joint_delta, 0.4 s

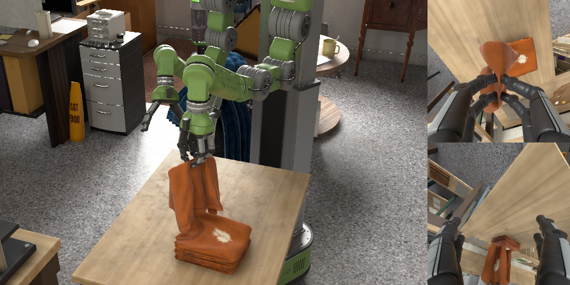R joints -18 -8 25 113 154 127 -5, 466 10 160, 32 44 -84, -93 29 -21, 126, tips 18 -74 147, 18 74 147, -18 74 147, -18 -74 147. L joints 19 20 66 35 61 -152 -36, 590 379 262, 10 6 -99, -18 98 5, 0, tips 18 8 145, 18 -8 144, -18 -8 145, -18 9 145. Torso joints 713. Base. Camera 1271 1375 1024, -52 -69 -50, -80 59 1

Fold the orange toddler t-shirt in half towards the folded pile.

Rt500500500i500500500m500500500r500500500 L510605429417485551576500t500477487i500531480m500535477r500466478 B500500500
